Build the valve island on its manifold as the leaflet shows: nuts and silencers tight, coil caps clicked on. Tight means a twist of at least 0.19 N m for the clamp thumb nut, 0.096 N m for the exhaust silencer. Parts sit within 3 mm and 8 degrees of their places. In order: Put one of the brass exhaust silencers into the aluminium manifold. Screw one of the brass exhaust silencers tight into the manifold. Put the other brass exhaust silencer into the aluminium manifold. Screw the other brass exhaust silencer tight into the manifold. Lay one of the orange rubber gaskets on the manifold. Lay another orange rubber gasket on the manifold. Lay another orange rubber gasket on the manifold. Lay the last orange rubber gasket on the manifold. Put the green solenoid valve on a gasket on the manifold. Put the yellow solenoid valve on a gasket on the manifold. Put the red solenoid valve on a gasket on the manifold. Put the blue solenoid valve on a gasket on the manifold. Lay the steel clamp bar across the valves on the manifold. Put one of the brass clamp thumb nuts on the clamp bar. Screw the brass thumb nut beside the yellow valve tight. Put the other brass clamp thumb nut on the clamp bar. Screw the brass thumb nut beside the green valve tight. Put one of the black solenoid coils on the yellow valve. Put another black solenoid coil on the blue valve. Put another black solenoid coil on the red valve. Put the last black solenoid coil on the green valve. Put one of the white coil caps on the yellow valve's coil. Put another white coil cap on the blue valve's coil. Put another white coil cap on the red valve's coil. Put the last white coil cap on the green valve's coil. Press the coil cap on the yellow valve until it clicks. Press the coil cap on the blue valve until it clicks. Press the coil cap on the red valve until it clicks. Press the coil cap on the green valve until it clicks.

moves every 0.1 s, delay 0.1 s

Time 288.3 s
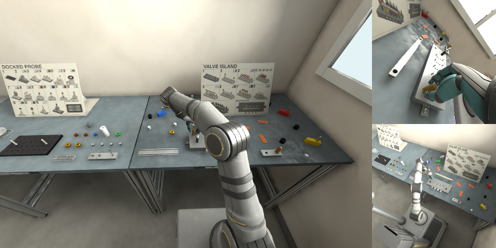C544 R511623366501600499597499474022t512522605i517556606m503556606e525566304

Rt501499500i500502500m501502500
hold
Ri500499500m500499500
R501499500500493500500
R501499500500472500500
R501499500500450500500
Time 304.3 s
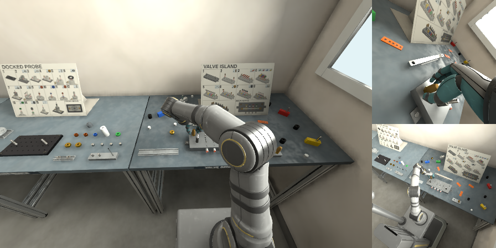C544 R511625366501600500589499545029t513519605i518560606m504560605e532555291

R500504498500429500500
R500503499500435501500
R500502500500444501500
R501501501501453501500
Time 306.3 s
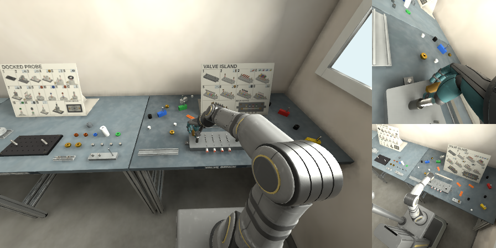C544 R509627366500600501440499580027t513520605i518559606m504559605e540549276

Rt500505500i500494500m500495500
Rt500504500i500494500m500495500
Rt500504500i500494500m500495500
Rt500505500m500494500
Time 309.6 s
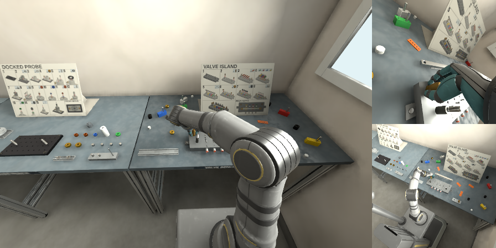C544 R511628366501600501570498571014t513525604i519550605m505553605e534552284

Rt499491500i499509500m499507500
Rt499494500
Rt500498500m499501500
Rt500501500
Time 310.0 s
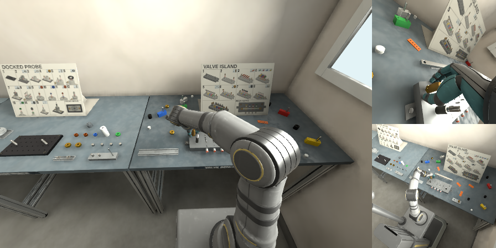C544 R511628366501600501570499571030t513517604i518560605m504560605e534552284

hold
R501500500500488500500
R501500500500469500500
R501500500500452500500
R501500499499444501500
R500500499500445501500
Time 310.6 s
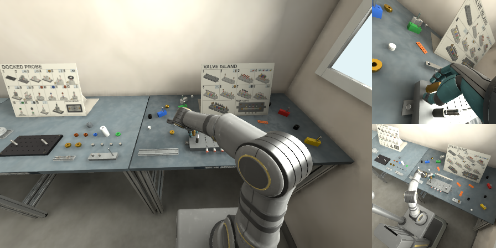C544 R511628367501600501549499587029t513518604i518560605m504560605e535550279

R501500500500450501500
R501500501501455500500m500501501
R501499502501465500500m499502501
R501499502501479500500
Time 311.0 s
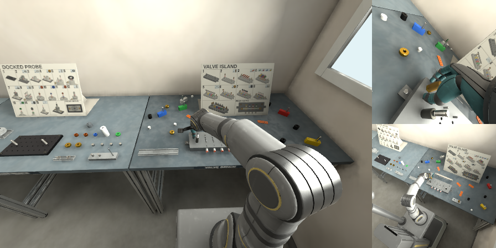C544 R510628366500600500491500600029t513518604i518561605m504559605e537549272

hold
hold
R500500500500499500500t500504500i500495500m501494500
hold
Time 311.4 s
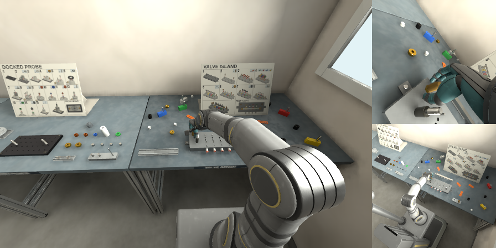C544 R510628367500600501473499596030t513518604i518560605m503561606e537549272

Rt500504500i500495500m500494499
Rt500504500i500495500m500499499
Ri500495500
Rt500503500i500495500
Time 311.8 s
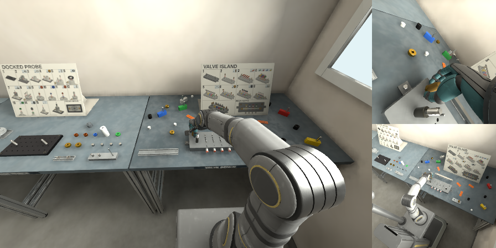C544 R510628367500600501472499596021t513523604i518554605m503558606e537549272

Rt500503500i500495500
Rt500499500i500499499
Rt501513496i500490496m500495498
Rt502524491i499483493m500491497
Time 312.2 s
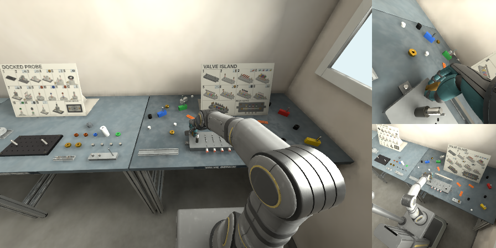C544 R510628367500600501472499596018t513524604i518551606m503558605e537549272

R501500500500507500500t501517494i499488495m500494498
R501500501500520500500t501516494i499488495
R501500502500532500500t502520491i499485493m500498499
R502500502500542500500t504522490i499483492m500497498
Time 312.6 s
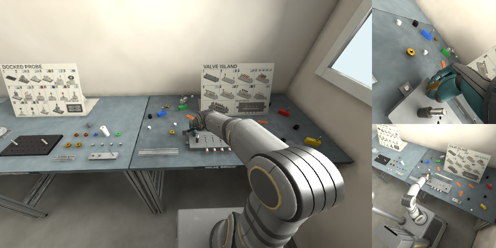C544 R510628366500600501484500599010t512528603i518549605m503552603e537549272

R502499503501549500500i498484493m501496499
R502499503501553500500t505525489i497482492m501493498
R502499503502554500500t506527486i496481491m501492497
R504499502501542500500t507531483i499477488m500491496
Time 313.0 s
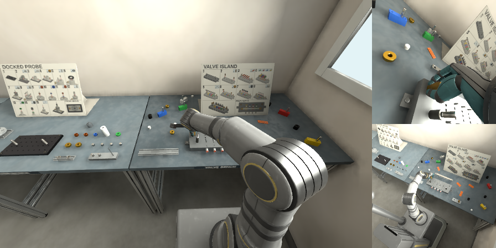C544 R510628367500600500538500593009t511529603i517548605m504552603e536549275

Rt507533482i499476488m500491496
hold
Ri499477488
hold
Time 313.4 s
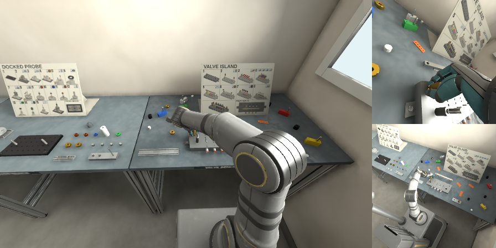C544 R511628367501600501562499578008t512528604i518547605m503550603e535551282

hold
R503499500500500500500t504522491i499486494m500495498
Rt501504499i500497499m500499500
Rt500499500i500501500m500501500
Rt500499500i499501500m500502500
Rt500499500i499502500m500503500
Rt500499499i500502499m500503500
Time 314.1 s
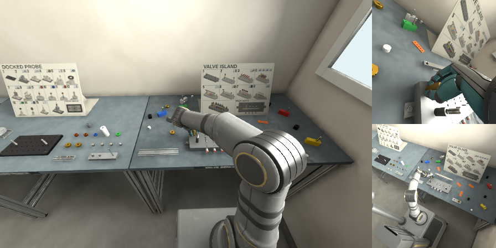C544 R511628367501600501563498578013t512525604i518549605m503551603e534551282

Rt500494500i500510500m500508501
Rt500493500i500512500
Rm500505501
Rt500498500i500504500m500502501
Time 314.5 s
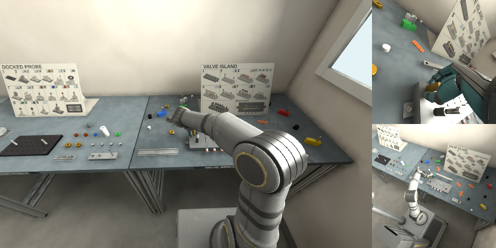C544 R511628367501600501563499578025t512520604i518557605m503558604e534551282

R500500501500493500500
R500500500500476500500i500499500
R500500500499460500500
R500499498499449500500
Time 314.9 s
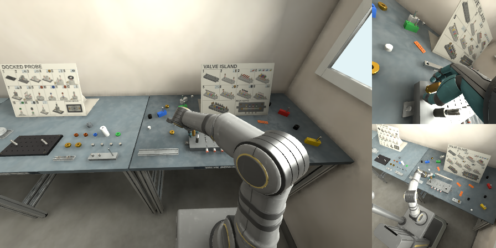C544 R511628367501600501556499583030t513518604i518561605m503560605e535551280

R501499499500447500500
R501499500501451501500
R502499501501455501500m501501501
R502499501501458500500
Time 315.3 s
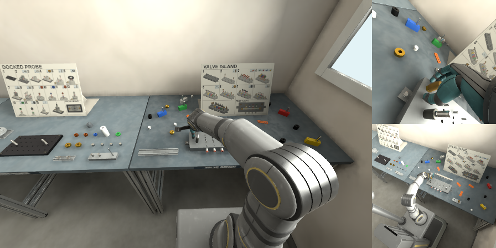C544 R510628366500600500501500600029t513518604i518560605m503560605e536549272

R501499501501457500500i500499500
R500499501501457500500
R500499501501467501500
R500499501501481501500
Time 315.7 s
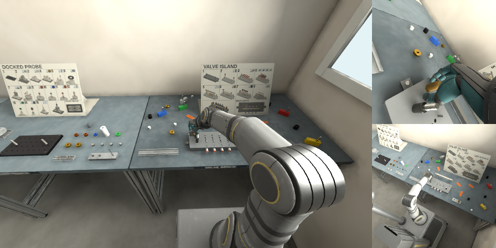C544 R510628366501600501454500589029t513519604i518560605m504560606e539549273

hold
Rt500501500i500498500m499497499
Rt500504500i500495500m499494499
Rm500494500
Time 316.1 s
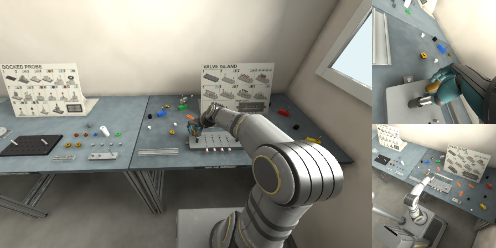C544 R510627366500600502440498580029t513519604i518560605m504560606e540549275

Ri500495500m500495500
Rt500503500i500495500m500495500
Rt500503500i500495500m500495500
Rt500503500i500495500m500495500
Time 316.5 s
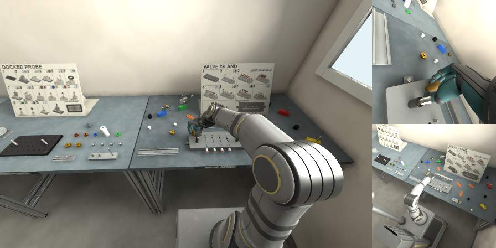C544 R510627366500600502440498580019t513522604i518554605m503553605e540549275

Rt500503500i500494500m500495500
R500500500500501500500t500504501i500500499m500495500
R501500500499512500500t500505499i500495498m500498499
R501501500499525500500t502520493i499486494m501494496
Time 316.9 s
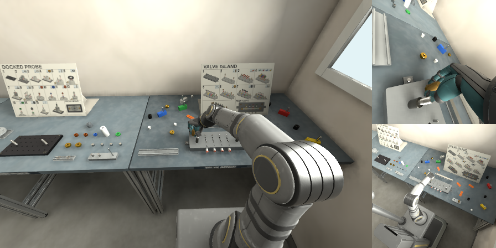C544 R510627366500600502440498580013t513524605i518551606m503549606e540549275

R501501500499535500500t503527488i499481492m501491495
R500500500500540500500t503527487i498480491m501490494
R500500500500541500500t504528486i497480491m500488494
R500500501501541500500t505531483i494481490m500485492
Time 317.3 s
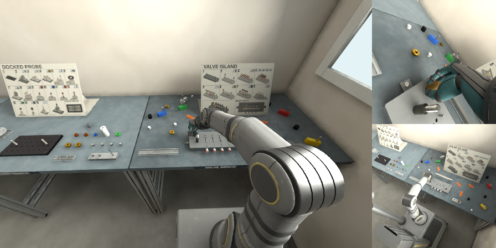C544 R510628366500600500469500595007t512528604i523546604m504550605e537549272

R500499502501543500500t508531483i495480489m500484492
R502499502501552500500i497478488
R503498503501557500500t511531483i498478488
R504498503502544499500
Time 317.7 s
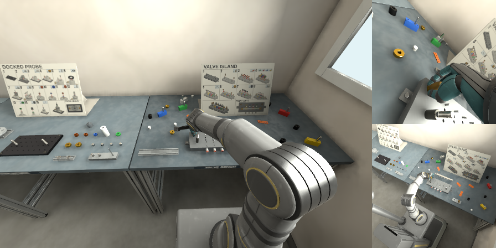C544 R510628366500600500519500598005t507530603i519547605m500548604e536549274

hold
R504498501t515530483
Rt517531482
hold
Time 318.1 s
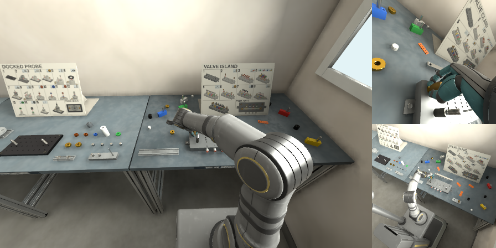C544 R510628366502600501553498584004t505530602i519545604m500548604e535550279

Rt516531483
Rt508516495i498491496m503493497
Rt499500500i500501500m500499500
Rt500499500m500501500
Rt500499500i500502500m499501500
Rt501499499i500503500m499502499
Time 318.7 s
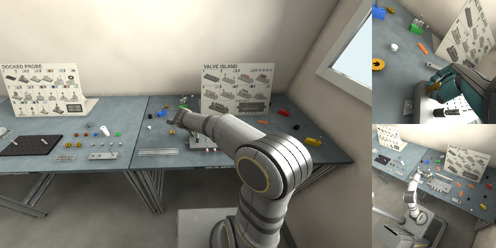C544 R510628367502600501554498584008t504528603i520546604m500549605e535550279

Rt501498499i500504500m499503499
Rt505492500i500511500m501509500
Rt508490502i499513501m501509501
Rt507493502i498510501m502507501
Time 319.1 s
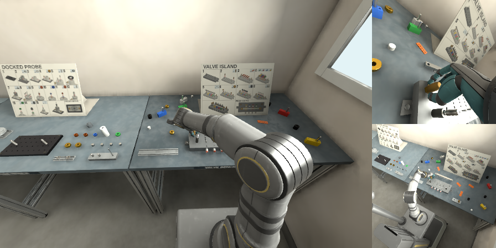C544 R511627367502600501554498584015t505524602i520551604m499553604e534550279

Rt504498502i498504501m502503501
R500500500499488501500i499500500m503501500
R500500500499469501500t501501500
R500500500499455501500
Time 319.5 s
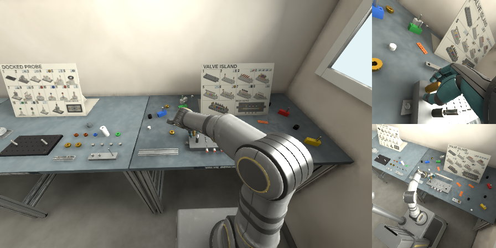C544 R511628366501600501552498585030t512518605i518561606m502560605e535550279

R501500499500451500500
R501499500501453500500
R501499501501456501500
R501499501501458501500
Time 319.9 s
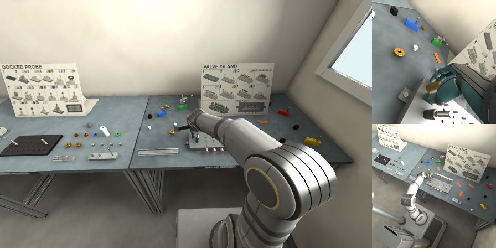C544 R510628366501600500502500600029t512519604i518560605m503559605e536549272

R501499501501460500500
R501499501501470500500i500498500
R500499501501482501500
hold
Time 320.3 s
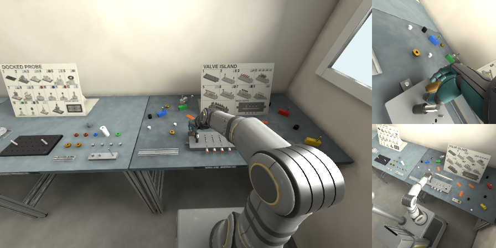C544 R510628366500600501459499591030t512519604i518561605m503560605e538549273

Rt500501500i500498500m500499500
Rt500504500i500494500m500496500
hold
Rt500504500i500494500m500496500
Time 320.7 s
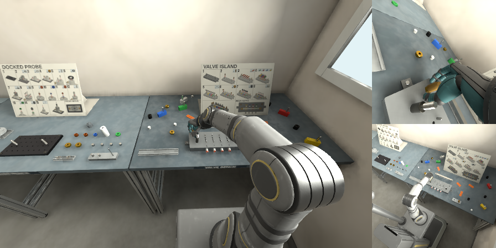C544 R510628366499600502453498588027t512519604i518558606m503559605e538549274

Rt500504500i500494500m500496500
Rt500504500i500494500m500496500
Rt500504500i500494500m500496500
Rt500502500i500499499m500496500
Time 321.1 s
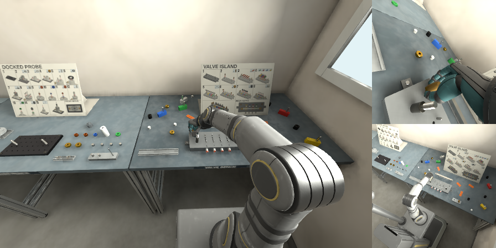C544 R510628366499600502453498588016t512524604i518551606m503554605e538549274

R501500500500501500500t500499500i500499499m500496500
R501500500499511499500m500495500
R501500500499523499500m500495500
R500500500499534500500t501509498i499494498m500498499
